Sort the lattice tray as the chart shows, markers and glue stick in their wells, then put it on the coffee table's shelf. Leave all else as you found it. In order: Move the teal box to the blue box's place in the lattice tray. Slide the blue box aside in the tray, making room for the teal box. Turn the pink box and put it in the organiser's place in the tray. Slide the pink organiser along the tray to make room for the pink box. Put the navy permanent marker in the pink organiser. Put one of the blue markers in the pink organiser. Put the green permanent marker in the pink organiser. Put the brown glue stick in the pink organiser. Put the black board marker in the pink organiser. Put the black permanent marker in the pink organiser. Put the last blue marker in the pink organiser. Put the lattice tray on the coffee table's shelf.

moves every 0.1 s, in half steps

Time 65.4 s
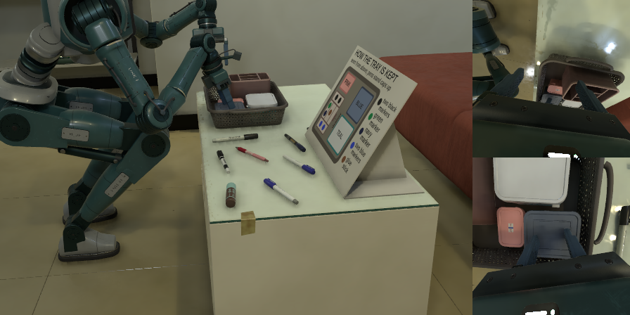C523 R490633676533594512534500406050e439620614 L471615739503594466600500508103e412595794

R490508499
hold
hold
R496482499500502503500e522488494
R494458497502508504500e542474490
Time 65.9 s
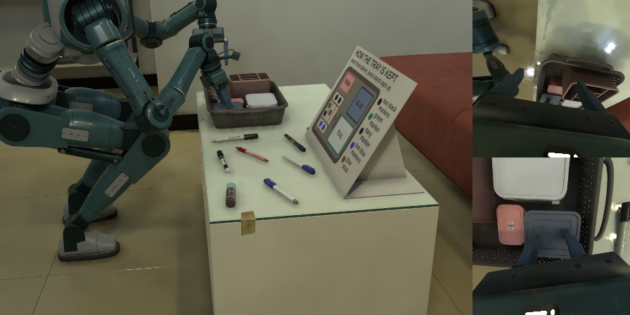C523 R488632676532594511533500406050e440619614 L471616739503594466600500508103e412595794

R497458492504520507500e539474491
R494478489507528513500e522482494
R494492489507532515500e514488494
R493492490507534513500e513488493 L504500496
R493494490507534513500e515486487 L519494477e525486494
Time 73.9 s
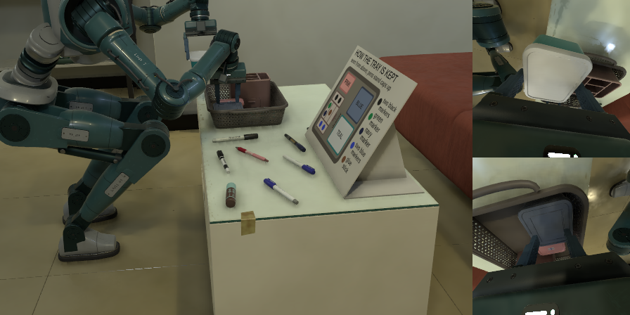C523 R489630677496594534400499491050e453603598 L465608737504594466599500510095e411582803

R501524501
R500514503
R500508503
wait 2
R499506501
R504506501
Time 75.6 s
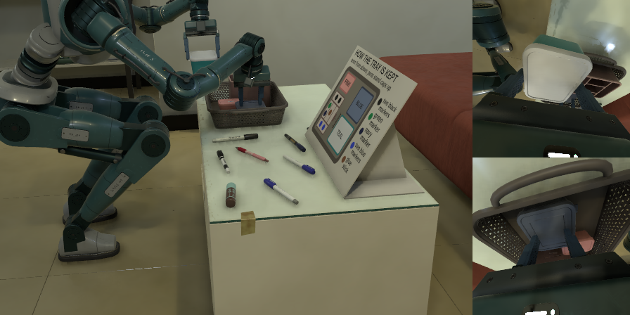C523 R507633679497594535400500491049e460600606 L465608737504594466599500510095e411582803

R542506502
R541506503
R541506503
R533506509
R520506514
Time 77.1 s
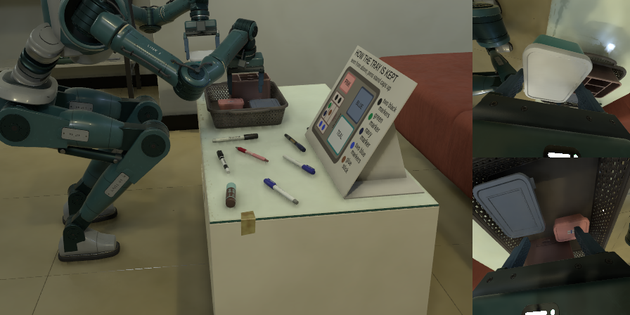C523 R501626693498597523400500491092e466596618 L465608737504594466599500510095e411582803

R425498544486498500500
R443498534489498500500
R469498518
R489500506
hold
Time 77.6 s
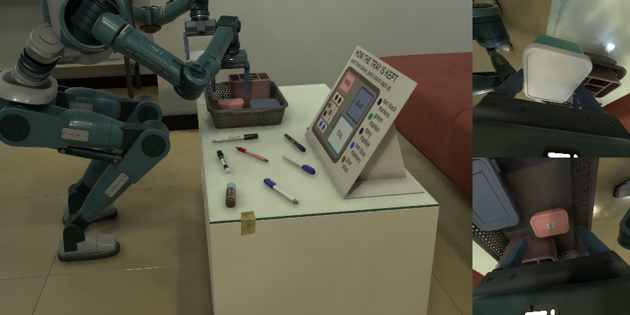C523 R491626699498599517400500490097e465598624 L465608737504594466599500510095e411582803

hold
hold
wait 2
R500506500491500497500
R500512500483502498500
R501514501480502498500
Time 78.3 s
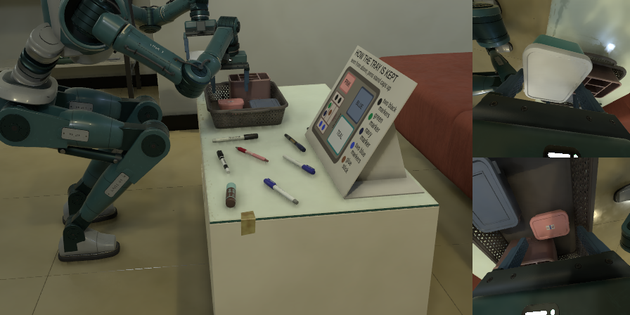C523 R491627699499599511400500491097e466597627 L465608737504594466599500510095e411582803

R503514500479500496500
R500514500477500498500
R500516500480502498500
R500520500484500499500
R500524500489500497500
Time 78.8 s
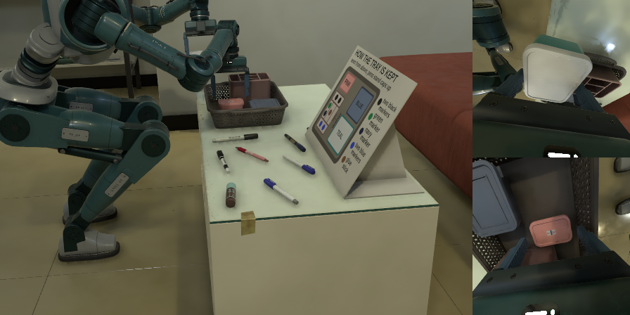C523 R491632699501600492400500491097e467595634 L465608737504594466599500510095e411582803

R501526501
R500530500497500500500
R500528500
R499526501
R500516500
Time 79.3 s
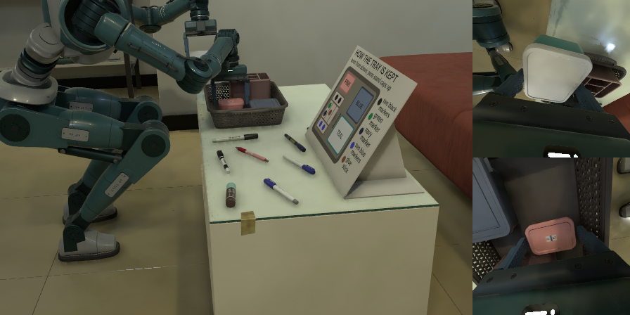C523 R491640699501599489400500491097e466596635 L465608737504594466599500510095e411582803

R500506500
hold
R500500500501500499482
hold
hold
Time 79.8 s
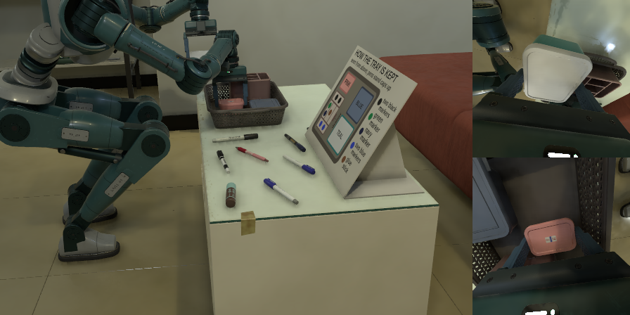C523 R491640699502599490400501491086e466597635 L465608737504594466599500510095e411582803

hold
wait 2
R500494500500500500490
R500468500
R500438500
R500420500499500501500e527456501 L500500500
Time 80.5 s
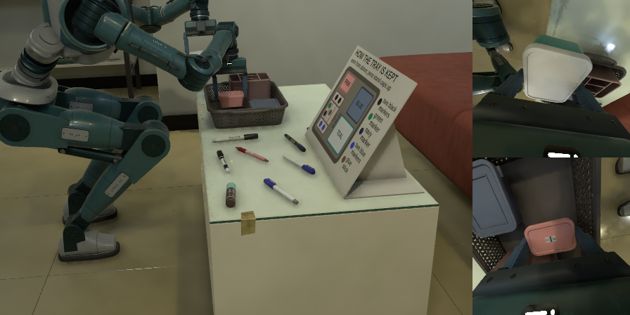C523 R491631699502599490400501491085e467595635 L465608737504594466599500510095e411582803

R501414499499498501500e538432495
R510416490499492501500e539422485
R517424483499482501500e535420478
R523448475499472501500e526432470
R530470471500466500500e518446464
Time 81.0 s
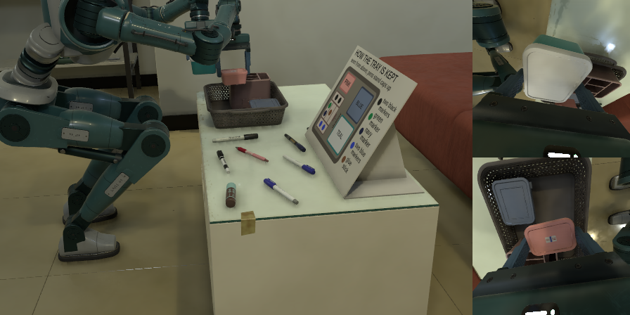C523 R495612695503599490403500476085e476575631 L465608737504594466599500510095e411582803

R536488468500464500500e513450463
R536494468500462500500e510452463
R536498468500462500500e505468466
R536498468500462500500 L501498496
R536498468500464500500 L506496470
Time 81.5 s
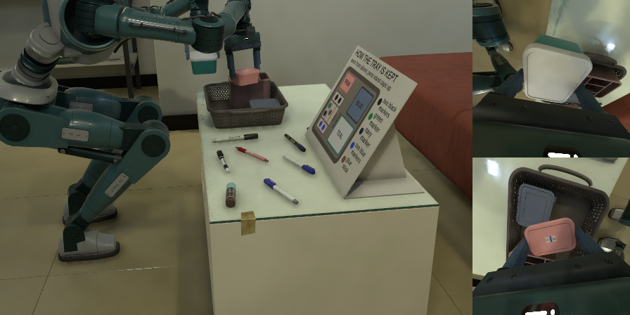C523 R505611686506599491417500444085e478566621 L465608736504594466599500510095e411582803

R536498468500464500500 L511492442
R536498468500462500500 L514488419
R535496469500462500500 L516488408
R536496468500462500500 L519488402
R536498468500462500500 L520490400
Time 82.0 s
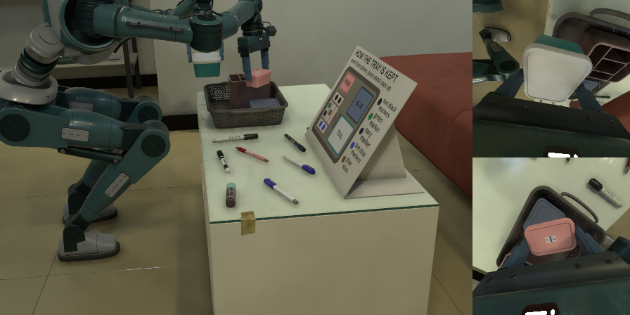C523 R513610678508599494439500421085e478564614 L469606716504594466599500510095e427584789

R536498468500462500500 L522494402
R535496469500462500500 L523500403
R535496469500462500500 L529508406
R535498469500462500500 L535518411500500500500
R536498468500464500500 L548534427
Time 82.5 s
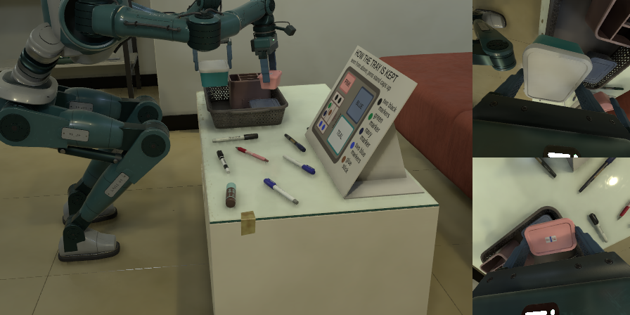C523 R524609669510599497474500403085e477562609 L478608688503594467599500510095e441584769

R535496469500464500500 L558546445
R535496469501462499500 L554546466
R533498471501462499500 L542536479499500499500
R528498474500468500500 L524522492
R522498480500476500500
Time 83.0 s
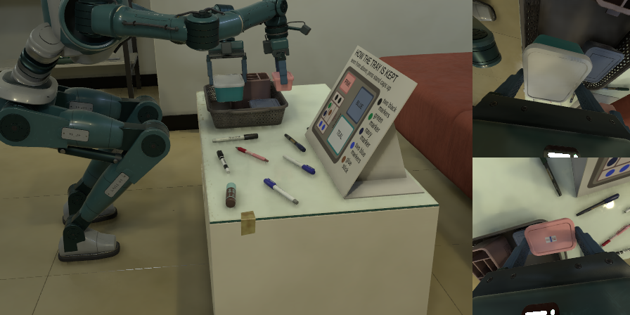C523 R532608661511599501506500400085e476561606 L488617681503594466599500510095e444585758

R512498490499488499500 L501500501
hold
R500500500500500500500
hold
hold
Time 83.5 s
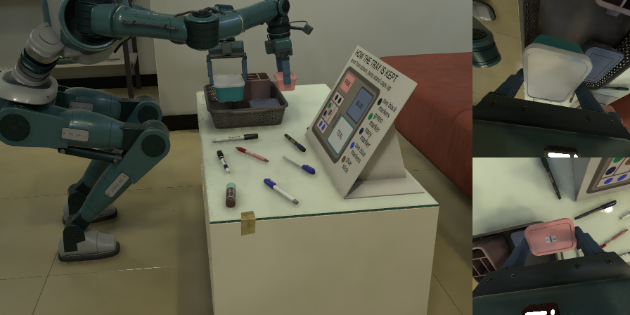C523 R533608660511599501510500400085e476560606 L488617681503594466599500510095e444585758

hold
L506520500
L508540500e494512500
L506550500e493514502
L503550500
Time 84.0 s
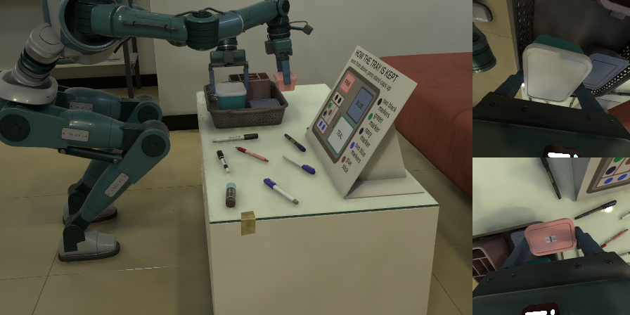C523 R533608660511599501509500400085e476561606 L489625681503594466599500510095e443587758

L500548500
L500546500500498500500
L500536500
L500526500
L500518500
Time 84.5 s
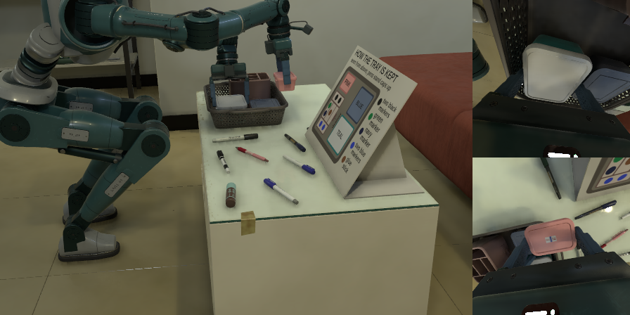C523 R533608660511599501509500400085e476561606 L489635681504594466599500511095e441592757

L500516500
L500510500
L500504500500500500514
L500502500500500500508
hold
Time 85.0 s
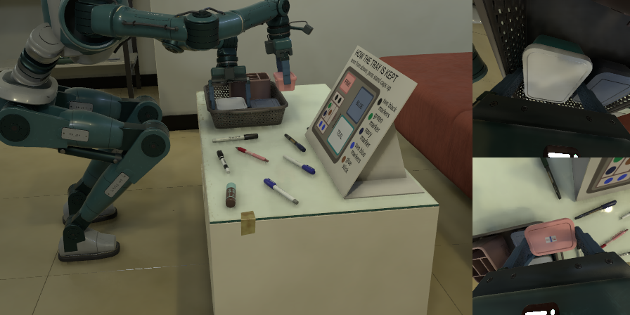C523 R533608660511599501509500400085e476561606 L489637681504594466599500511103e440593757

hold
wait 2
L500494500
L500470500
L500442500500502500500
L502430510503510497500
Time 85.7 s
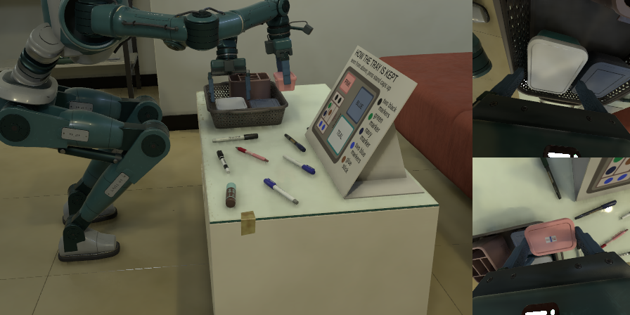C523 R533608660511599501509500400085e476561606 L489629681503594466600500510103e441591757

L505434521508518494460
L508450530511526491460e517458514
L508466532512530490460
L508476535512532490460
L509480537514532491460
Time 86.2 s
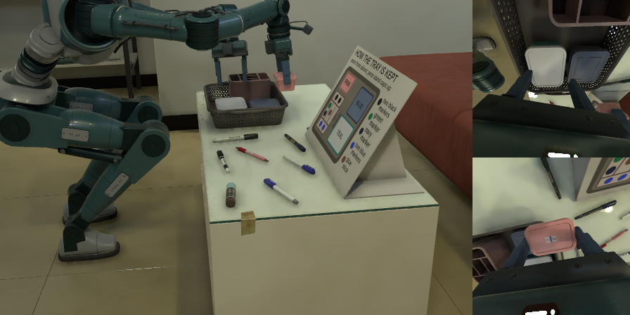C523 R533608660511599501509500400085e476561606 L492618689504597475598491483067e445581761

L512480536514532491460
L512482536514532488460
L511484535514532488462
L511484535512534490500
L511486535512534490500
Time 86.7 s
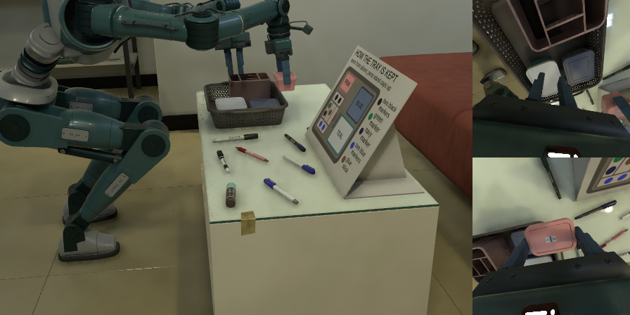C523 R533608660511599501509500400085e476561606 L495613699508599485587486453022e446575765

L511490535514532488500
L511492535515532490500
L511492535514532491500
L512494536512532490500
L514498535512532490500
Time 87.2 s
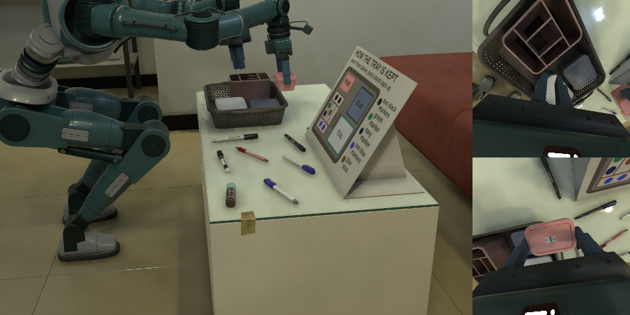C523 R533608660511599501509500400085e476561606 L497611708514599493569486429016e445571770

L512500534514532488500e495480523
L512500534514532488500e494480524
L512502534512532490500e492492520
L512504534512532490500e489494523
L512508536514530488500e488496524
